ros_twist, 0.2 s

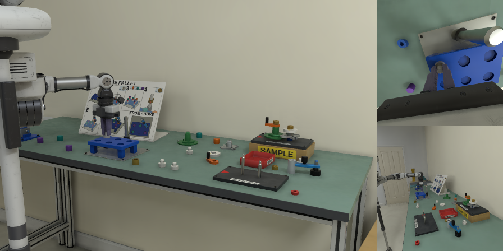R 718 224 79, 0 0 -100, 22 -97 0, 14. Base. Camera -367 -1213 500, 73 65 -21, 66 -75 1

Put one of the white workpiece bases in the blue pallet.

twist: {linear: {x: 0.006, y: 0.000, z: -0.007}, angular: {x: 0.00, y: 0.00, z: 0.00}}
gripper: {position: 0.009}
cmd_vel: {linear: {x: 0.000, y: 0.000}, angular: {z: 0.00}}
